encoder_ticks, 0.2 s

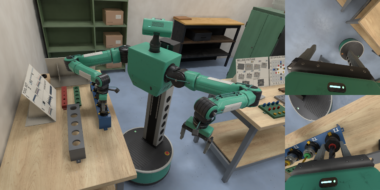R joints 80 35 -84 125 -97 95 133, 432 -92 154, 0 0 -100, 68 73 0, 49. L joints 8 99 3 108 102 -98 19, 437 548 306, 0 0 -100, 0 -100 0, 110. Torso joints 631. Base. Camera 1088 714 960, -66 -50 -56, -64 76 9
2957,2444,1096,3468,949,3130,3556,49,2143,3177,2087,3276,3214,930,2259,110,631,0,0,2048

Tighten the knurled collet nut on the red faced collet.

2942,2441,1112,3468,944,3143,3874,39,2145,3176,2086,3276,3213,929,2259,110,631,0,0,2048
